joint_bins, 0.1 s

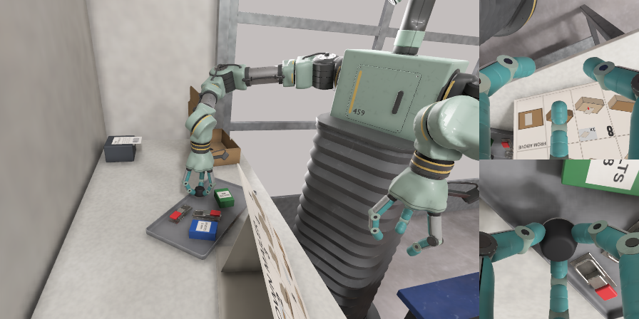R joints 73 58 -96 100 -128 85 152, 462 -349 44, 0 0 -100, 67 74 0, 29, tips 0 -23 145, 19 11 145, -20 11 146. L joints 81 51 -78 133 -132 120 110, 367 211 201, 0 -1 -100, 35 94 -1, 52, tips 0 34 147, 30 -17 147, -30 -17 147. Torso joints 464. Base. Camera 895 287 549, -62 -65 -44, -75 66 8

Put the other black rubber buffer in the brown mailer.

133 130 129 131 129 134 126 27 128 128 128 128 128 128 128 128 128 128 128 128 128 128 128 128 95 128 128 128 128 128 128 128 128 128 128 128 128 128
